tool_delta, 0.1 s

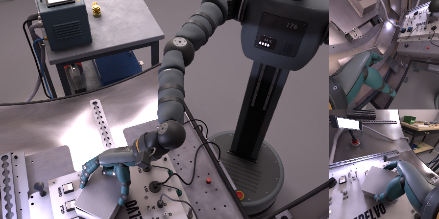R -140 737 381, -29 84 -46, -91 -9 40, 85, tips 14 0 124, 23 99 125, 6 100 125, -10 42 58, -22 41 53. L 399 505 481, 0 100 0, 41 0 91, 96, tips 15 12 123, 21 -106 124, 4 -106 125, -13 -107 122, -28 -104 102. Camera 830, 0 76 65, 100 0 0

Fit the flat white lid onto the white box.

R499500501505500504485t501509501i499492501m500500500r500499500l501499500 L500500500500500500500
